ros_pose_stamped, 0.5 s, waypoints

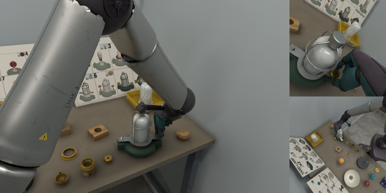R 571 -55 59, 0 0 -100, 78 63 0, 11, tips 14 27 125, 16 62 126, 7 44 70, -10 41 62, -21 40 57. Camera 6 -278 558, 77 39 -50, 48 -87 6
pose: {position: {x: 0.5712, y: -0.0552, z: 0.0590}, orientation: {x: -0.430, y: -0.903, z: -0.001, w: 0.001}}
gripper: {position: 0.0106}
thumb: {thumb_x: 0.0137, thumb_y: 0.0275, thumb_z: 0.1250}
index: {index_x: 0.0162, index_y: 0.0623, index_z: 0.1257}
middle: {middle_x: 0.0067, middle_y: 0.0439, middle_z: 0.0699}
ring: {ring_x: -0.0098, ring_y: 0.0413, ring_z: 0.0620}
little: {little_x: -0.0209, little_y: 0.0398, little_z: 0.0565}

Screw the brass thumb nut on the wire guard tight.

pose: {position: {x: 0.5708, y: -0.0548, z: 0.0592}, orientation: {x: -0.430, y: -0.903, z: -0.001, w: 0.001}}
gripper: {position: 0.0129}
thumb: {thumb_x: 0.0006, thumb_y: 0.0277, thumb_z: 0.1250}
index: {index_x: 0.0296, index_y: 0.0626, index_z: 0.1257}
middle: {middle_x: 0.0067, middle_y: 0.0438, middle_z: 0.0700}
ring: {ring_x: -0.0098, ring_y: 0.0414, ring_z: 0.0613}
little: {little_x: -0.0207, little_y: 0.0398, little_z: 0.0567}
